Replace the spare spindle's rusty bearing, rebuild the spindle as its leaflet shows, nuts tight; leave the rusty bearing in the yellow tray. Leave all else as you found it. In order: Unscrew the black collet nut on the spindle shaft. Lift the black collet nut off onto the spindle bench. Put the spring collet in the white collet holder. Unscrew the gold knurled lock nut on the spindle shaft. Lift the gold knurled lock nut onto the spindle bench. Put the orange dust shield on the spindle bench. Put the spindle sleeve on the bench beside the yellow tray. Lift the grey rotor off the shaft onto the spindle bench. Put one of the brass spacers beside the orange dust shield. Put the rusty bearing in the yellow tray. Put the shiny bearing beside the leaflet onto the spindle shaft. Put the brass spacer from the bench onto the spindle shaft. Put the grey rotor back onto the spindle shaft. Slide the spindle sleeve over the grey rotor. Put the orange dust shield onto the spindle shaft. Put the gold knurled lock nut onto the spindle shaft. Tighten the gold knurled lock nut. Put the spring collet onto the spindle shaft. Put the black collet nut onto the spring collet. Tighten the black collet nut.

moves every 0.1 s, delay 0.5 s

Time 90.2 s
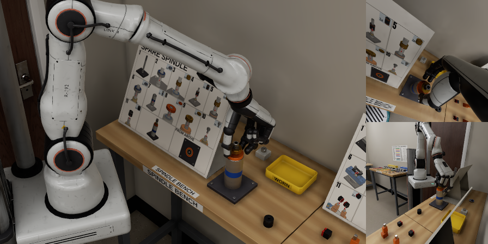C537 R540733531484598486576521562049t521531677i534601678m509602678r486557594l470556584e440617499

R500500500
Rt500502500i501498500m500499500
Rt500505500i500494500m500495500
Rt500505500
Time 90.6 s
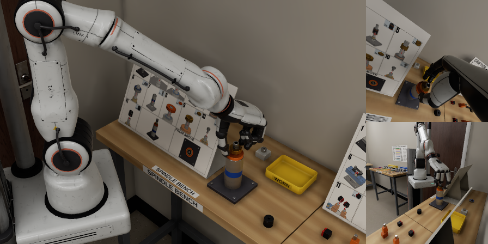C537 R539731530503600501582497558047t521532677i533600678m509600678r485557594l470556584e424616496

Rt500505500i500494500m500495500
Rt500504500i500494500m500495500
Rt500504500i500494500m500495500
Rt500499500i500494500m500495500
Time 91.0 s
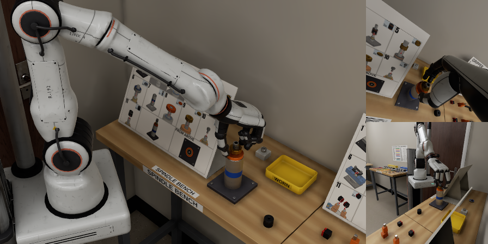C537 R539731530503600502582496557045t522533677i534600678m509600678r486557594l470556584e424616496

Ri500499500m500495500
Rm500495500
Rt500504499i500497499m500500499
Rt500511498i499493499m500498499r499501498l500500498
